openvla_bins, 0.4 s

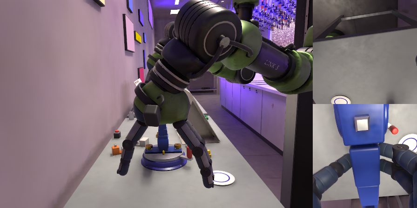R 18 -44 898, 7 99 14, 100 -7 -2, 26, tips 0 -21 144, 12 22 146, -12 22 146. L 12 113 390, 4 98 18, -96 -1 27, 126, tips 0 75 145, 12 -74 147, -12 -74 147. Base. Camera 415, -4 -98 -18

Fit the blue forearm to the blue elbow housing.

128 131 128 128 128 128 22 128 128 128 128 128 128 128 128 128 128 128 128 128 128 128 255 128 128 128 128 128 128 128 128 128 128 128 128
